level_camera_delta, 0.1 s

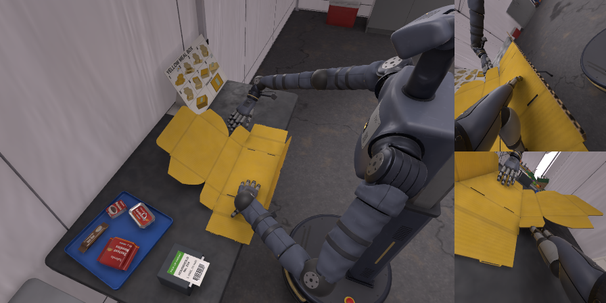R 64 1006 1106, -11 98 -14, -61 -18 -77, 30, tips 55 104 74, 27 143 97, 5 154 101, -18 145 98, -40 122 85. L 48 1011 636, -22 97 10, -39 0 -92, 96, tips -16 28 106, 29 -144 96, 5 -153 102, -18 -143 100, -34 -118 92. Base. Camera 1759, -2 73 68, 100 3 0

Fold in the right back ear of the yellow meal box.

R498501500500500500501t500499500i500500500m500501499r500500500l500500500 L502520495494500499500t505493508i502509509m504509510r500500500l500500500 B500500500
